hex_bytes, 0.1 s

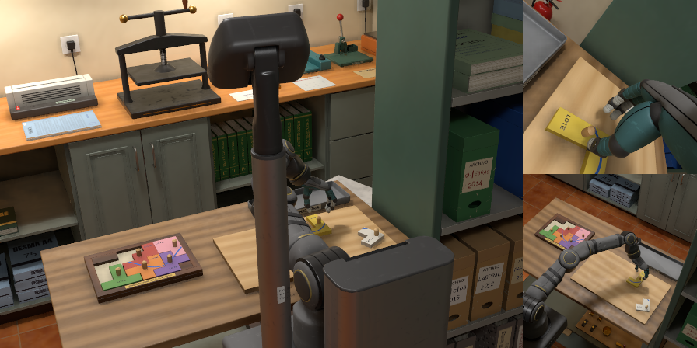R 120 927 1673, 0 100 0, 99 0 14, 40, tips 13 13 105, 18 65 106, 3 66 106. Base. Camera 1851, -2 44 90, 100 5 0

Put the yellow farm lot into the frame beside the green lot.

80680084980080080093D8017EF80D80080380D800800800800800800
